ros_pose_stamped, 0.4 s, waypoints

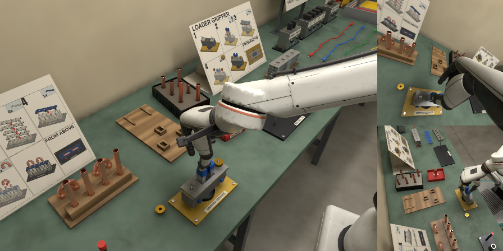R 536 39 161, -1 -1 -100, 80 -60 0, 20, tips 21 37 176, 22 96 178, 9 61 105, -14 57 93, -30 56 84. Base. Camera 314 508 724, 35 -67 -66, -88 -47 1
pose: {position: {x: 0.5358, y: 0.0394, z: 0.1609}, orientation: {x: 0.893, y: 0.449, z: -0.007, w: 0.004}}
gripper: {position: 0.0200}
thumb: {thumb_x: 0.0213, thumb_y: 0.0373, thumb_z: 0.1763}
index: {index_x: 0.0219, index_y: 0.0958, index_z: 0.1781}
middle: {middle_x: 0.0092, middle_y: 0.0614, middle_z: 0.1054}
ring: {ring_x: -0.0138, ring_y: 0.0570, ring_z: 0.0933}
little: {little_x: -0.0301, little_y: 0.0557, little_z: 0.0844}
base: {forward: 0.0000, left: 0.0000, turn_left: 0.000}

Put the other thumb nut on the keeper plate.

pose: {position: {x: 0.5712, y: 0.1024, z: 0.1490}, orientation: {x: 0.798, y: 0.603, z: -0.001, w: 0.001}}
gripper: {position: 0.0195}
thumb: {thumb_x: 0.0217, thumb_y: 0.0375, thumb_z: 0.1768}
index: {index_x: 0.0218, index_y: 0.0953, index_z: 0.1781}
middle: {middle_x: 0.0088, middle_y: 0.0615, middle_z: 0.1054}
ring: {ring_x: -0.0138, ring_y: 0.0570, ring_z: 0.0938}
little: {little_x: -0.0298, little_y: 0.0558, little_z: 0.0845}
base: {forward: -0.0001, left: -0.0002, turn_left: 0.000}
